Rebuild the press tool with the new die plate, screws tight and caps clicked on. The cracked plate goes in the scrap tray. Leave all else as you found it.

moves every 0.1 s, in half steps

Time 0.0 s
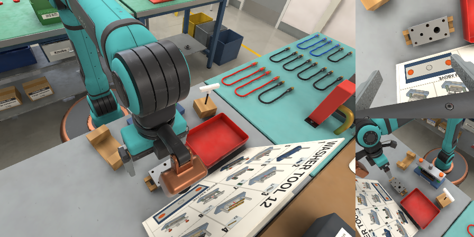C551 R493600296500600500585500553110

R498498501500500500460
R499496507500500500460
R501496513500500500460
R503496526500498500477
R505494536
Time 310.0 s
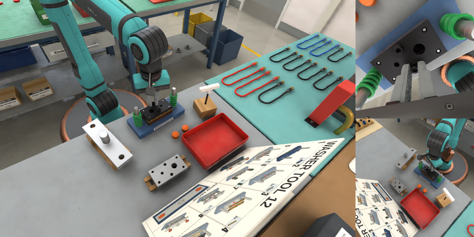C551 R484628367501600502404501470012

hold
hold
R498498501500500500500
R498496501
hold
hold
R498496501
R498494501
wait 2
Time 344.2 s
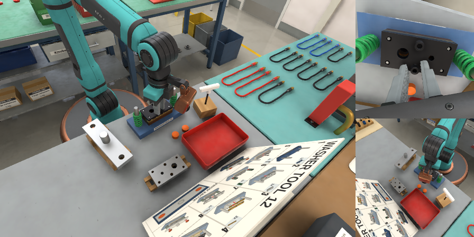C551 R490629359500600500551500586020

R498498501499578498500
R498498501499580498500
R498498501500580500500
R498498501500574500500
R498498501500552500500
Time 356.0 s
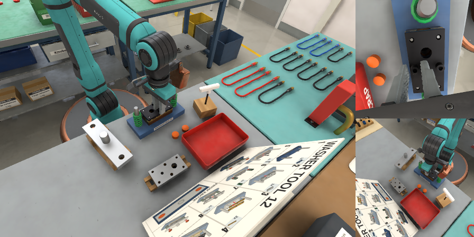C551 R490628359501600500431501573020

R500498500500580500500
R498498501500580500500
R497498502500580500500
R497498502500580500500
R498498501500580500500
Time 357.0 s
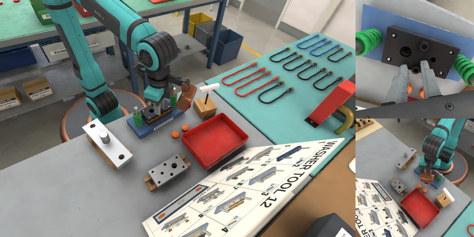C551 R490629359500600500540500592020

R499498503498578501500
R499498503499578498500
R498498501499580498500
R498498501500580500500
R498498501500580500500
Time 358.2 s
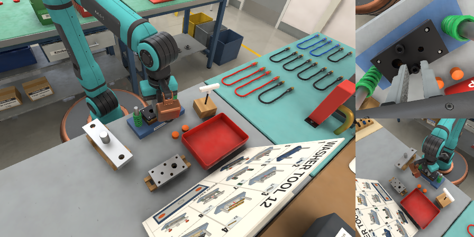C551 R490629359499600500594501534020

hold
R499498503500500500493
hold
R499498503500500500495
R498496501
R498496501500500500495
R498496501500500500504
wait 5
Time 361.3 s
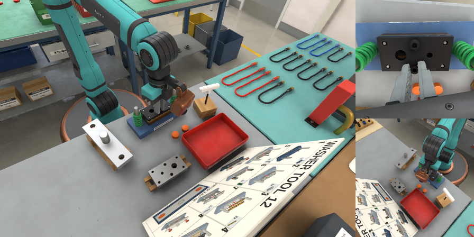C551 R490629359500600499556501583012

R498496501500412500500
R498496501500412500500
R498496501500412500500
R498498501500412500500
R498498501500412500500
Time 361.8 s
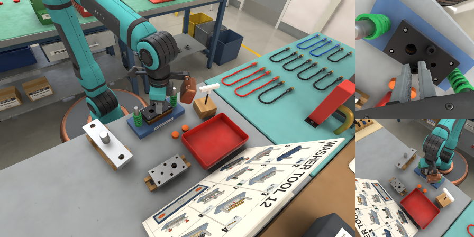C551 R490628359500600499495501600012

R498498501500412500500
R498498501500412500500
R498498501500412500500
R498498501500428500500
R498498501500454500500
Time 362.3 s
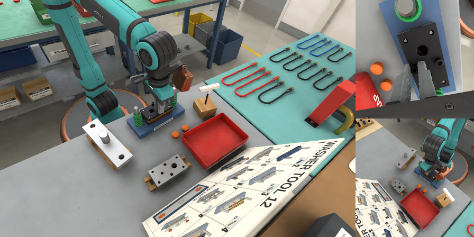C551 R490628359501600500443501582012

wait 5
R498496501
hold
hold
R498496501
R498494501
hold
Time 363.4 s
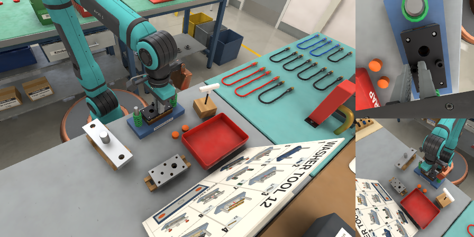C551 R490628359501600500436501577012

R498494501
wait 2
R498496501
hold
R498494501
hold
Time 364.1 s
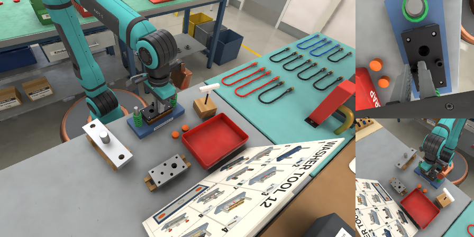C551 R490627359501600500436501577012

hold
hold
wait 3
R499498503500500500490
R499496503
R499492503
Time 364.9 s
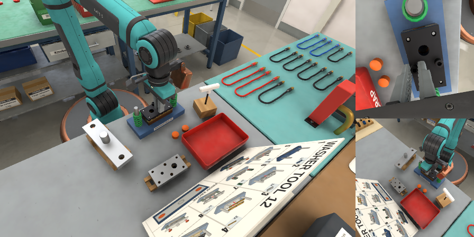C551 R490627359501600500436501577012

R498488501
R498486501
R498486501
R498484501
R498484501
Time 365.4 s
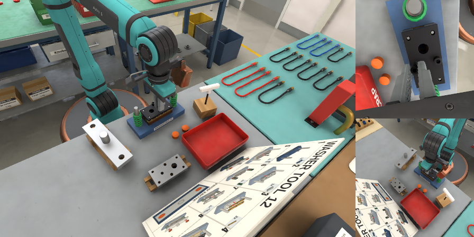C551 R490625359501600500436501577012

R498484501
R498484501
R498482501
R498482501
R498482501
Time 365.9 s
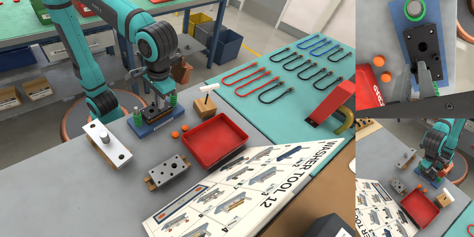C551 R490622359501600500436501577012

R498482501
R498484501
R499488503
hold
hold
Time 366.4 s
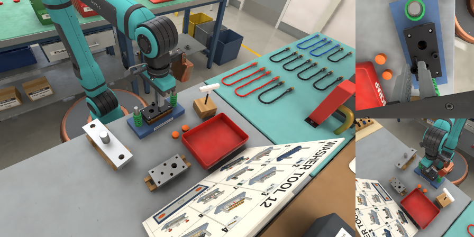C551 R490619359501600500436501577012

hold
R498490501
R499482498
R500470496
R502464487
R506470467501500502500
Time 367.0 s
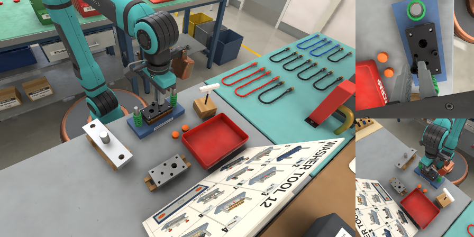C551 R490616359501600500436501577012

R512482440
R518494418
R522500405500500500500
R522500402
R523500399
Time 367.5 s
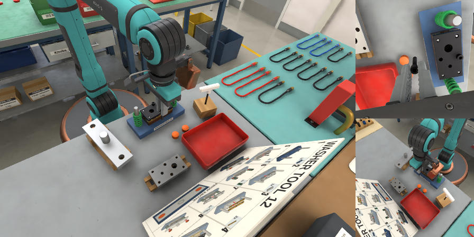C551 R494614343500600501436499577012

R523500399
R523502399
R522500398
R520500399
R520500399
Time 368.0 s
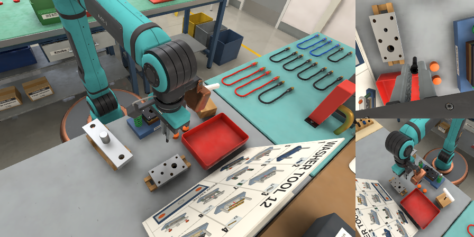C551 R499614321500600501436500577012

R520502401
R518510414
R514522432
R509536460
R503544482
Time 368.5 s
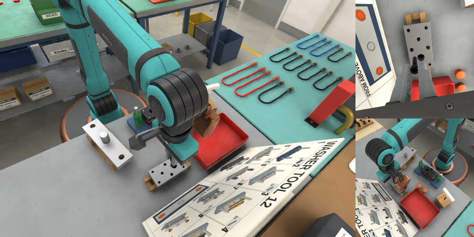C551 R503618304500600501436500577012

R500542496
R498532501
R498516501
hold
hold
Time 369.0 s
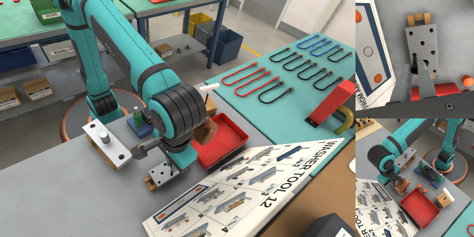C551 R503624304500600500436500577012

hold
R498500501
R497504499
R499508498
R497508499
R498508501
R498506501
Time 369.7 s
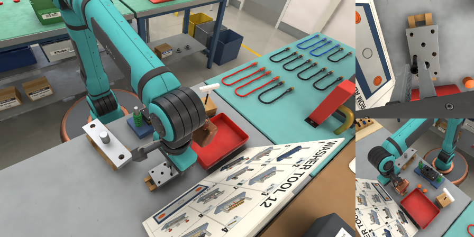C551 R503626303500600500436500577012

R499506503
R499506503
R499508503
R498506501
R498506501
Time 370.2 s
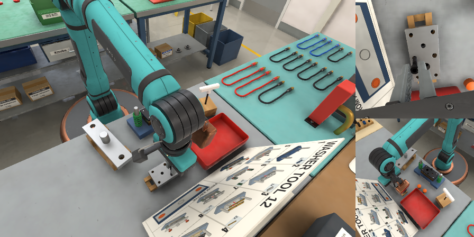C551 R503628303500600500436500577012

R498506501
R498506501
R498508501
R498508501
R498506501
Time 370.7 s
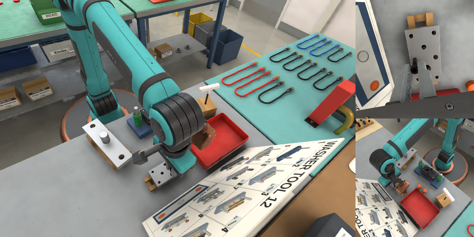C551 R503629303500600500436500577012

R500506500
R500506500
R498506501
R498506501
R498506501
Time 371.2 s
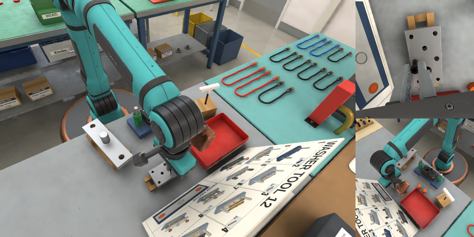C551 R503631303500600500436500577012

R498498501
hold
hold
hold
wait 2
R498498501500500500514
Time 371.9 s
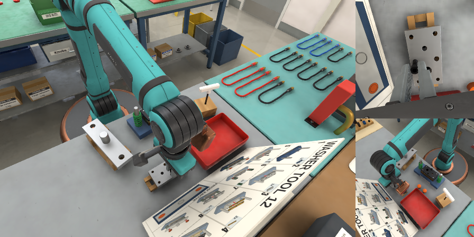C551 R503631303500600500436500577012

R498498501500500500512
hold
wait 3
R499490503
R499480503
R499466503
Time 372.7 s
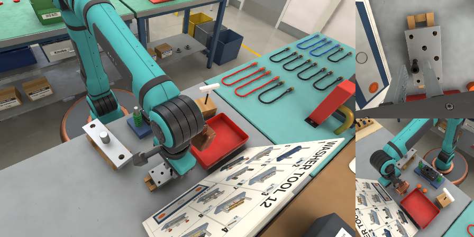C551 R503630303500600500436500577024

R498452501
R497440506
R495432512
R489438534
R483450556
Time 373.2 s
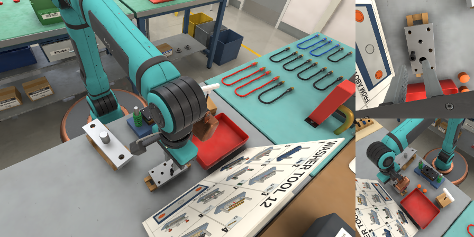C551 R503619305500600500436500577024

R475470581
R470482597
R468492606
R467496608
R468498606
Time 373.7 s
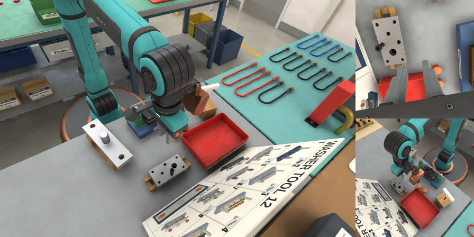C551 R497615324500600500436500577024

R468498606
R468496606
R466496607
R466494607
R466496607
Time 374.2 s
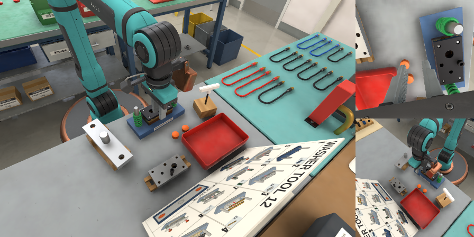C551 R491615344500600500436500577024

R468496606
R469498603
R472512585
R479528560
R488544535
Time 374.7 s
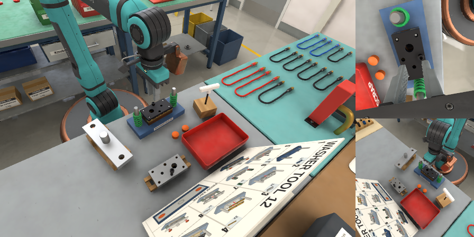C551 R485617365500600500436500577024

R494548517
R497542506
R499530503
R498516501
hold
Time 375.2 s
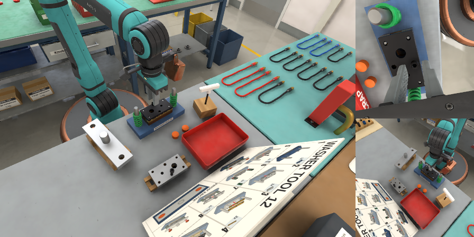C551 R484625367500600500436500577024

hold
hold
R498500501500500500503
R498504501
R499510503
R501512502500500500495
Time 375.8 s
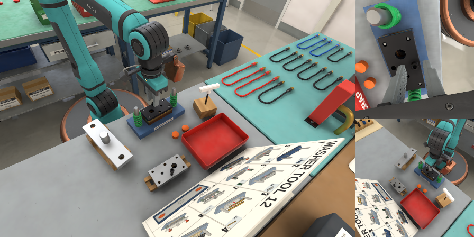C551 R484626367500600500436500577027

R501512502
R500512500
R498512501
hold
R499504503499500498500
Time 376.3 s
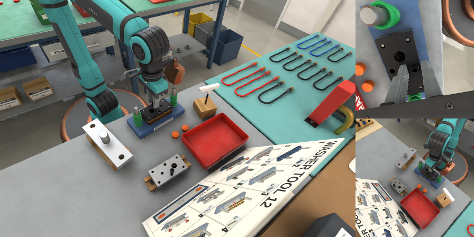C551 R484629367500600501436500577022

hold
hold
R498498501
hold
R498498501500500500493
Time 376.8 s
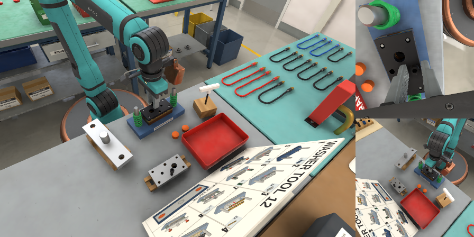C551 R484629367501600500436500577020

hold
R498498501500500500494
hold
hold
hold
R498498501500500500496
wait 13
R498498501500496500500
R498498501500486500500
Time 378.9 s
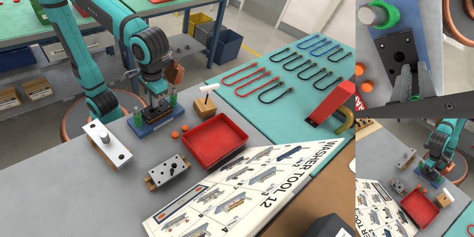C551 R484629367501600500435500576012

R498498501500474500500
R498498501500464500500
R498498501500460500500
R500498500500460500500
R500498500500460500500
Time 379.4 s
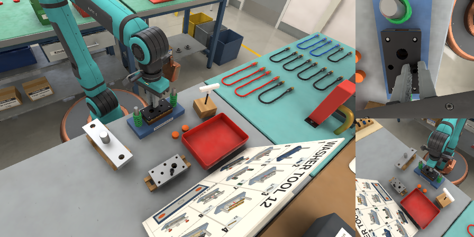C551 R484629367500600501418500557012

R501498502500460500500
R498498501500458500500
R498498501500460500500
R498498501499460498500
R500498500497460499500
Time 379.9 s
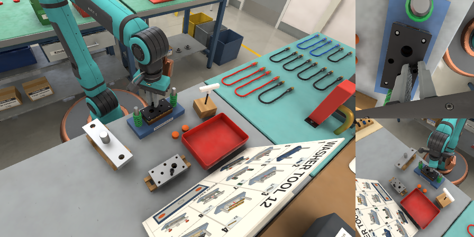C551 R484629367500600501405500532012

R501498502498458501500
R501498502500458500500
R499498503500460500500
R498498501500508500500
hold
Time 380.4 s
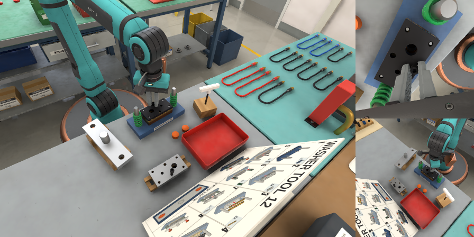C551 R484629367500600500401500514013

R498498501500524500500
hold
hold
R498498501500500500515
R498498501500500500508
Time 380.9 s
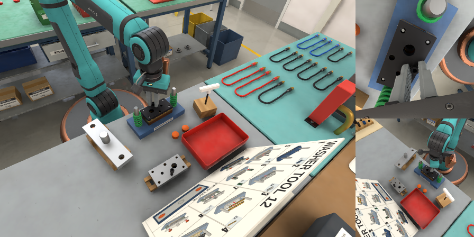C551 R484629367500600500402500520025

hold
hold
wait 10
R499498503500506500500
R499498503500528500500
R498498501500554500500
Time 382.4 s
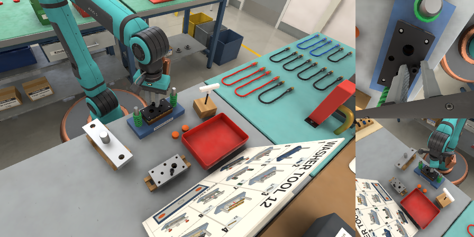C551 R484629367500600501404500528020

R500498500500572500500
R500498500500578500500
R500498500500580500500
R498498501500580500500
R498498501499580498500
